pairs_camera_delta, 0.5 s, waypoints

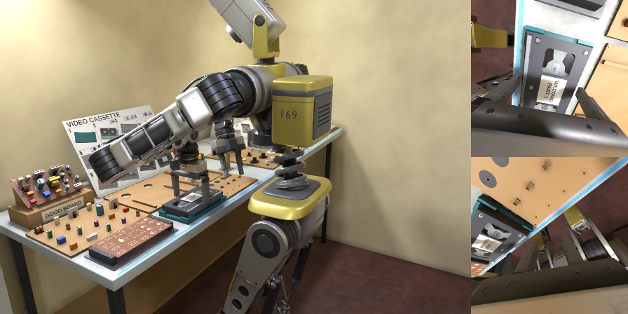R -6 55 1225, 21 97 -9, 89 -15 43, 46. L -144 126 1142, 3 95 30, -84 -14 52, 110. Base. Camera 1304, -2 -95 -30

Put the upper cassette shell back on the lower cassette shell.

R: position x=-1 y=+0 z=+1 rotation rx=+0.0 ry=-0.1 rz=+0.0 | L: position x=-4 y=-4 z=+1 rotation rx=-0.2 ry=-0.4 rz=+0.0 | base forward=+0 left=+0 turn_left=+0.0
